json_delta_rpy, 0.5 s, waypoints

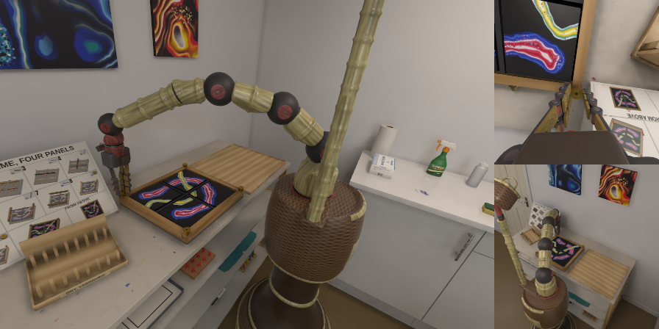R 709 411 939, 0 0 -100, -18 98 0, 24. Base. Camera -106 883 1515, 41 -79 -45, -86 -51 10

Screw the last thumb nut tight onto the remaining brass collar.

{"arm": {"position": {"x": -0.4, "y": -0.5, "z": -3.8}, "rotation": {"roll": 0.1, "pitch": -0.1, "yaw": 0.0}, "grip": 0.11}, "base": {"forward": 0.0, "left": -0.1, "turn_left": 0.0}}
